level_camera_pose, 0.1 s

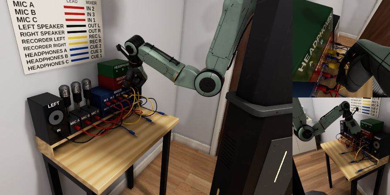R -86 344 928, -46 89 2, 63 31 72, 0, tips 21 46 128, 25 66 131, 8 54 76, -14 51 67. Base. Camera 539, 1 39 92, 100 -2 0
R479586482454589502563531572000t500500500i500500500m500500500r500500500 B500500500

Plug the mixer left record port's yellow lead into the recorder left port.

R478586482454589502563530572000t501505498i501494497
